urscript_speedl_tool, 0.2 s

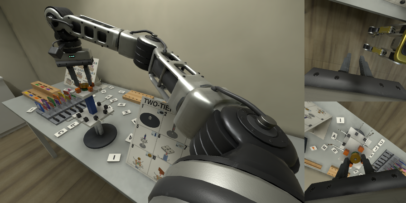R -277 198 450, -1 100 4, -96 0 -27, 37. L -321 196 -35, 9 98 15, 87 0 -49, 26. Base. Head -58 33. Camera 1272, 0 54 84, 100 0 0

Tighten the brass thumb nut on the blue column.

speedl(in_tool([-0.003, -0.002, -0.018, 0.00, 0.00, 0.00]), a=5) # right
rq_move(169) # right
speedl(in_tool([0.000, 0.000, 0.000, 0.00, 0.00, 0.00]), a=5) # left
rq_move(195) # left
set_base([0.000, 0.000, 0.00])
set_head([0.00, 0.00])
